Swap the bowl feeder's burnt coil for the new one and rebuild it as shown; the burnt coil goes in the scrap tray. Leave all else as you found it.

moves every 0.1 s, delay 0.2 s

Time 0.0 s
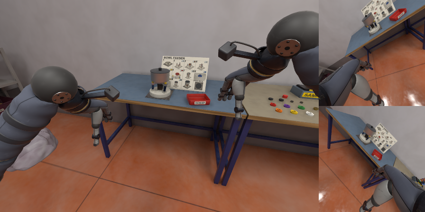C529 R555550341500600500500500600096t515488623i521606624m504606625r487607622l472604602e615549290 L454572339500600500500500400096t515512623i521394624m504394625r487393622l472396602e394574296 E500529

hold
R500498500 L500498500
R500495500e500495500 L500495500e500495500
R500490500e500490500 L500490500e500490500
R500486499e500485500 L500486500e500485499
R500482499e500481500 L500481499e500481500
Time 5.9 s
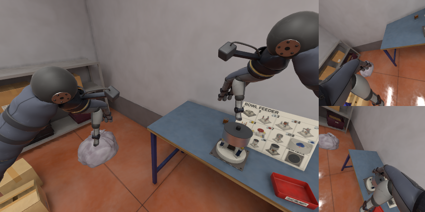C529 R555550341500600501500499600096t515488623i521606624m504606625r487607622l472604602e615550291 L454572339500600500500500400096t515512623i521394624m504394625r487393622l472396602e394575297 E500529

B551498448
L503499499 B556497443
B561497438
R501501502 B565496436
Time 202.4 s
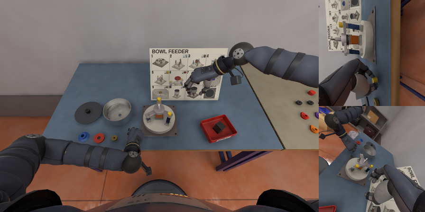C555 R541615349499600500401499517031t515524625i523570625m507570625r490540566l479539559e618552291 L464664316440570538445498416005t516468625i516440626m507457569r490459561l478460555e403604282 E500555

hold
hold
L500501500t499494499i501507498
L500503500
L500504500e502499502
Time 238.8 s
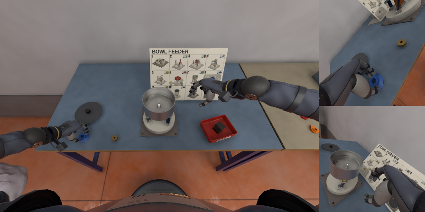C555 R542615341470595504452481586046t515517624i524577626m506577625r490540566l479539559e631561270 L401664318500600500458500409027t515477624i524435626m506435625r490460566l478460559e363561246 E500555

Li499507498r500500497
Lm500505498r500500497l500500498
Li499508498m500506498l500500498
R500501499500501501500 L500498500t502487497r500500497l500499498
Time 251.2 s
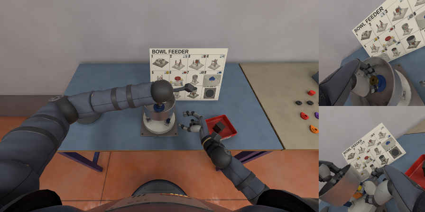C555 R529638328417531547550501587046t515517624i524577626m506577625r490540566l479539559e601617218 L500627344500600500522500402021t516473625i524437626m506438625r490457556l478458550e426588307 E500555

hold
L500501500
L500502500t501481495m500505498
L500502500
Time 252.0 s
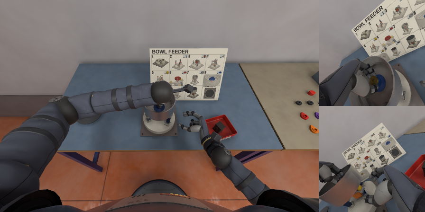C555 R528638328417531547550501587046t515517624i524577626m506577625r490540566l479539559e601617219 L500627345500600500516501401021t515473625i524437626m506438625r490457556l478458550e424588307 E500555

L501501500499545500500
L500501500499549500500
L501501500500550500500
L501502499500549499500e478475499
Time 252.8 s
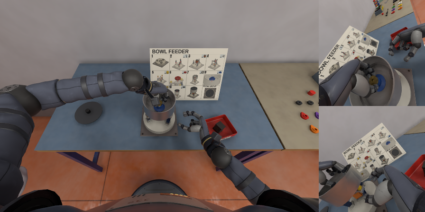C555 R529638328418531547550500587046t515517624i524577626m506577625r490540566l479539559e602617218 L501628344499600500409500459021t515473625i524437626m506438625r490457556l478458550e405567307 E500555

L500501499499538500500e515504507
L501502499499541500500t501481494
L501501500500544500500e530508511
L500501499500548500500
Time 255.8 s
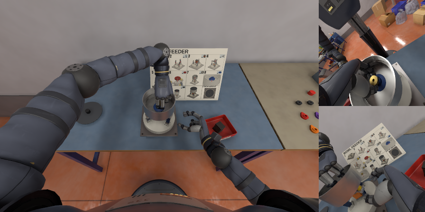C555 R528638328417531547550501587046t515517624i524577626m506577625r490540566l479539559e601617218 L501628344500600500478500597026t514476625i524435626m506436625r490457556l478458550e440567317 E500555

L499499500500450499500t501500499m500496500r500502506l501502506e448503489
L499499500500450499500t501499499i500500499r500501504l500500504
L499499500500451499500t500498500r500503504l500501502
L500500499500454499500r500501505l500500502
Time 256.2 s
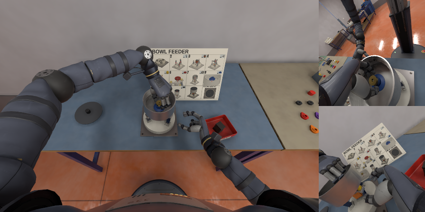C555 R529638328417531547550501587046t515517624i524577626m506577625r490540566l479539559e602617218 L501628344499600500418499558034t515479624i524428626m506430625r490459560l478460555e419569313 E500555

L500500500501458499500e473487491
L500500500501461500500
L500499500500464500500l500500502e487492495
L500500499500465499500r500500501
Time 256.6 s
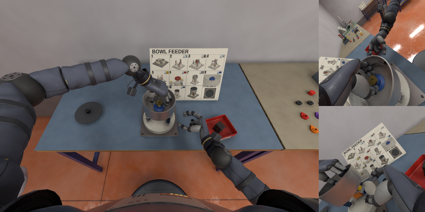C555 R529638328417531547550501587046t515517624i524577626m506577625r490540566l479539559e602617218 L500628344499600501400499494033t515477624i524429625m506430625r490460565l478460557e407564309 E500555

L500500499500464499500
L500500500500463500500l501500501
L500500501500461500500
L500500501501457500500l501501501
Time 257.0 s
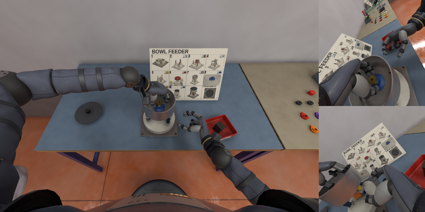C555 R529638328417531547550501587046t515517624i524577626m506577625r490540566l479539559e602617218 L500628344500600500421500438033t515477624i524429625m506430625r490460566l478460559e405566307 E500555

L500500501501452501500
L501500501500450501500e534518510
L501499501500451500500
L500500500500457501500
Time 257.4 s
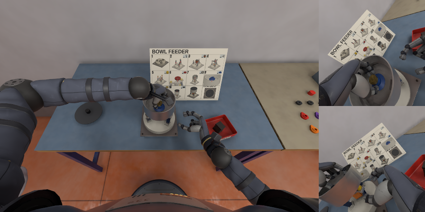C555 R529638328418531547550501587046t515517624i524577626m506577625r490540566l479539559e602617219 L500628344500600500478500402033t515477624i524429625m506430625r490460566l479461560e414574309 E500555

L499501499500466501500e532510506
L499500499500481501500
L499500500500493501500
hold
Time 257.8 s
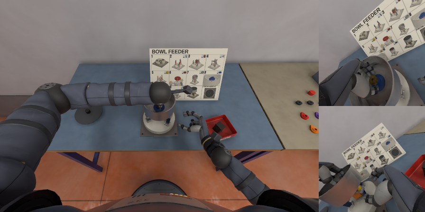C555 R528638328417531547550501587046t515517624i524577626m506577625r490540566l479539559e601617218 L500627344500600501527501404033t515477624i524429625m506430625r490460566l479461560e426578312 E500555

hold
hold
hold
Lt500491500i500507500m501508500
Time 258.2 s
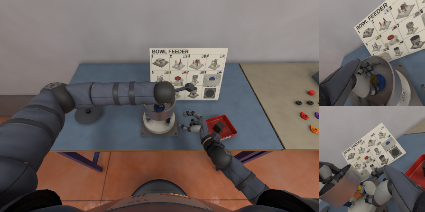C555 R529638328417531547550501587046t515517624i524577626m506577625r490540566l479539559e601617218 L500627344500600501528501404033t515477624i524429625m506430625r490460566l479461560e427579312 E500555

L500500499500503500500t500488500i500511500m501512500
L500500500500511500500t500488500i500511500m500512500
L500500500500520501500t501496499i499499500m499501499
L500501500499534500500t501486495i499501498m499503496r500500498l500499498
L500501500499545500500t502477492i498506497m500507495r500500497l500500497e461484492
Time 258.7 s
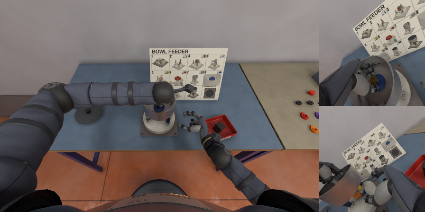C555 R528638328417531547550501587046t515517624i524577626m506577625r490540566l479539559e601617219 L500627344499600501517501402022t515474626i525436626m507436627r490460566l479461560e423577311 E500555

L499500500500550500500t501477492i499509497m500510496l501500497
L499500501500550499500t501478492i499510497m500512496r500500497l501500497e467479491
L499500501500546499500t500478493r500500497
L500500500500542499500r500500497l500500498e487474499
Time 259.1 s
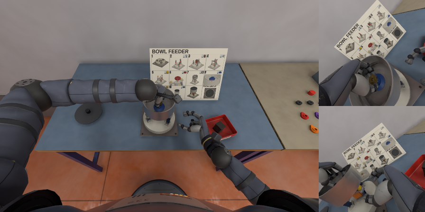C555 R529638328417531547550501587046t515517624i524577626m506577625r490540566l479539559e602617219 L500628344498600500453499412021t516471624i524435625m506434625r490460564l479461557e408569308 E500555

L500500500499539499500r500500497l500500498
L499500501499536499500
L500500501500534500500r500499497l500499498
L500500501500534500500
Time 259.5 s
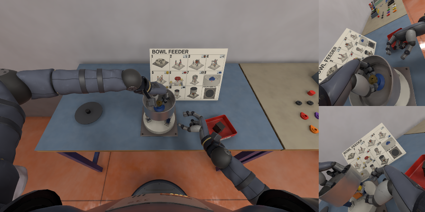C555 R529638328417531547550501587046t515517624i524577626m506577625r490540566l479539559e601617218 L500628344499600500410499456021t515471624i524435625m506434625r490460560l479461554e405561308 E500555

L500500501500537499500e513510505
L500500500500539499500r499499498l500499499
L500500500500543500500
L501500500500548501500
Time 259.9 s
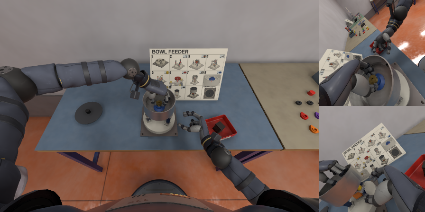C555 R529638328418531547550501587046t515517624i524577626m506577625r490540566l479539559e601617218 L500628344500600501401500515021t516471624i524435625m506435625r490459558l479459552e411564311 E500555

L501500500499551501500t500479493r500498499l500499499e547503514
L501500500499552500500
L501500499500552500500
L501500499500551501500e553494506
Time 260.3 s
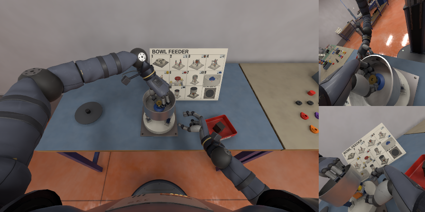C555 R529638328418531547550501587046t515517624i524577626m506577625r490540566l479539559e601617218 L500628344501600500437500578021t516471624i524435625m506435625r490458556l478458551e429567316 E500555

L501500499500545502500
L500500499500537502500
L500500499500524501500
hold
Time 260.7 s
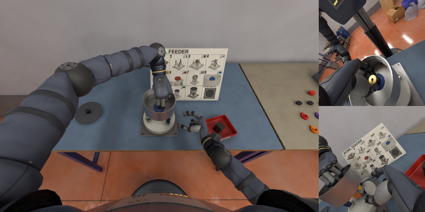C555 R528638328418531547550501587046t515517624i524577626m506577625r490540566l479539559e601617218 L500628344501600500498500600020t516471624i524436625m506435625r490457556l478458551e448565317 E500555

hold
hold
Lt499481494i498507498m500510496
L500500499500497501500t499492498i499503499m500504498
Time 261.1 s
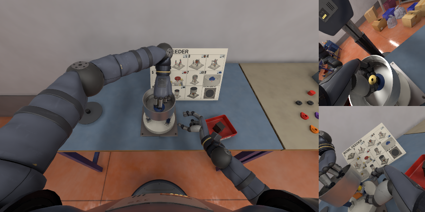C555 R529638328418531547550501587046t515517624i524577626m506577625r490540566l479539559e601617218 L500628344501600500506500600020t515471624i524436625m506435625r490457556l478458551e450565317 E500555

L500500499500486501500t500501500i500499500m500499500
L500500499500473500500t500502500i501498500m500498500e475502500
L500500499501462500500t501502500i500497500m500497500
L499500500501454500500t501503500i500496500m500496500e451502496
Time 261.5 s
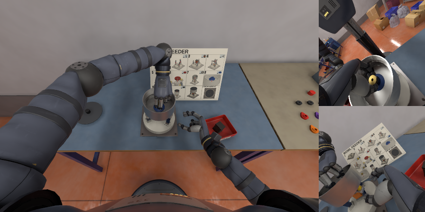C555 R528638328417531547550501587046t515517624i524577626m506577625r490540566l479539559e601617218 L500628344500600500491500600024t515473625i524435625m507434625r490457556l478458551e445565318 E500555

L499499500500451499500
L499499500500450499500i500499500
L499500500500450499500t500502500r500502502l500501501e451500487
L499500500500451499500i500499501r500502506l501502505
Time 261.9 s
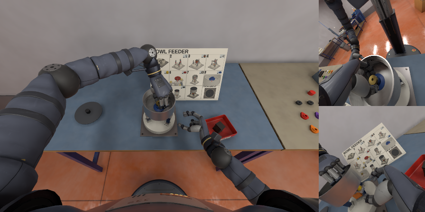C555 R529638328417531547550501587046t515517624i524577626m506577625r490540566l479539559e601617218 L500628344499600500431500572031t515476625i524431625m507430625r490457556l478458551e424567315 E500555

L500499500501455499500r500500505l500501503
L501499499501460499500r500501503l501502505e475479493
L500499500500464500500r500500502l500501504
L499500500500467500500i499500500r500500502
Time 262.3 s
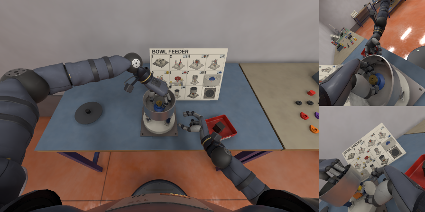C555 R529638328417531547550501587046t515517624i524577626m506577625r490540566l479539559e602617218 L500628344500600500400500510033t515477625i524430626m507429625r490459561l478460555e409562310 E500555

L500501499500469500500r500500502e494490498
L500500499500469500500r500500502l501500502e494500497
L500499500500467500500r500500502
L500499500501466499500r500500502
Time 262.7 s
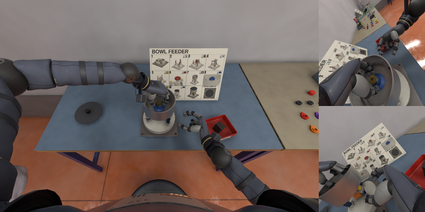C555 R528638328417531547550501587046t515517624i524577626m506577625r490540566l479539559e601617218 L500628344499600500408499462033t515477625i524430626m507429625r490459563l478461558e406557309 E500555

L501500500501463500500
L501500501500457500500r500501501
L501500501500452500500
L501500501501450500500e534516511
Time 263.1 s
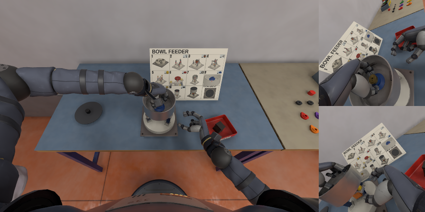C555 R529638328417531547550501587046t515517624i524577626m506577625r490540566l479539559e602617219 L500628344500600500447500415033t515477625i523430626m507429625r490459565l479461560e409564310 E500555

L501500500501452501500
L500500500500459501500
L500500500500469501500
L499500500500483501500
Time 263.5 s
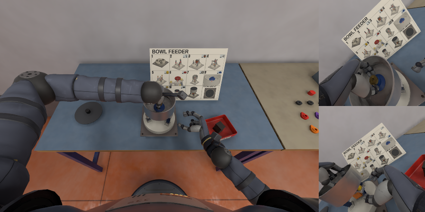C555 R528638328418531547550501587046t515517624i524577626m506577625r490540566l479539559e601617218 L500628344500600501507501400033t515477625i523430626m507429625r490460566l479461560e423571313 E500555

hold
hold
hold
Lt500493500i500507500m500506500
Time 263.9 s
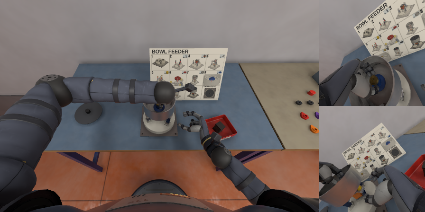C555 R529638328417531547550501587046t515517624i524577626m506577625r490540566l479539559e601617218 L500628344500600501529501404033t515477625i523430626m507429625r490460566l479461560e427573314 E500555

L501500500500503500500t500487500i500513500m500512500
L500500500500511500500t500487500m500512500
L499500500499520500500t500494498i500503499m500501499l500500499e482490498
L500501499499534500500t501485494i499504497m499504496r500500498l500500498
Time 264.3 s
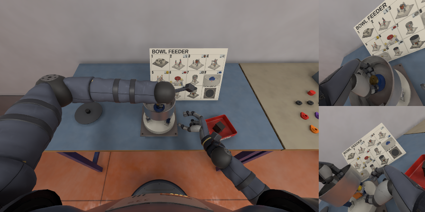C555 R528638328417531547550501587046t515517624i524577626m506577625r490540566l479539559e601617218 L500628344500600501525501403023t515473625i524436627m507435626r490460566l479461560e425572314 E500555

L500502499500545500500t501477491i498508496m499508495r500500497l500500497
L499500500500550500500i498509496m499509495e463482490
L498500500500550500500t500478493i498511497m500511496r500500497l501499497
L499500500500545499500r500500497e479476494
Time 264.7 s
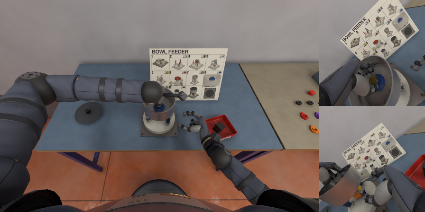C555 R529638328417531547550501587046t515517624i524577626m506577625r490540566l479539559e601617219 L500628344499600500462500408020t517470624i524436625m506435625r490460563l479461557e412566311 E500555

L499500500499540499500l501499498
L499500500499536499500r500500497l500500498e497476501
L499500501500533499500
L500500501500531500500t499479493r500499497l500500498
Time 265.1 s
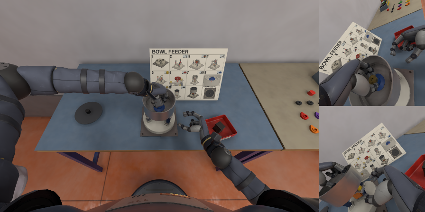C555 R529638328417531547550501587046t515517624i524577626m506577625r490540566l479539559e601617218 L500628344499600500419499442020t517470624i524436625m506434625r490460561l479460555e406556310 E500555

L500500501500530500500
L500500501500532500500
L500500501499535499500r499499499l500499498e512518504
L500500501499537499500
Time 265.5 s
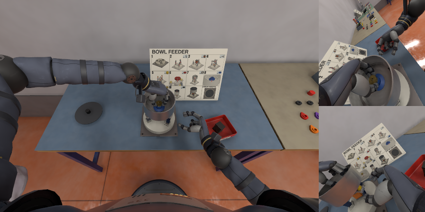C555 R529638328418531547550501587046t515517624i524577626m506577625r490540566l479539559e601617218 L500628344499600501400499491020t517470624i524436625m506435625r490459558l479460553e408557311 E500555

L500500501500542500500
L500500500500548500500r500499499l500499499
L501500500499551500500e547506513
L501500500499552501500
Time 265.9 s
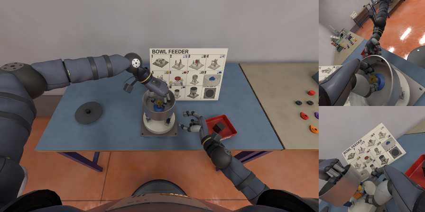C555 R529638328418531547550501587046t515517624i524577626m506577625r490540566l479539559e601617219 L500628344500600501410500543020t517470624i524436625m506434625r490459557l478459551e419564314 E500555

L501500500500552501500
L501500500500550501500e554496506
L501500499499543501500
L501500499499535501500
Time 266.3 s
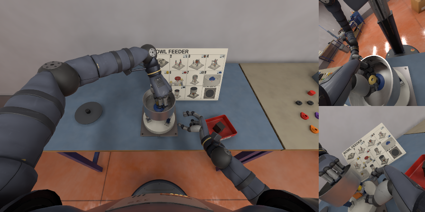C555 R529638328418531547550501587046t515517624i524577626m506577625r490540566l479539559e601617218 L500628344501600500473500596020t516470624i524436625m506435625r490458556l478458550e441564318 E500555

L501500499500521501500
Lt498479493r500499500
hold
hold
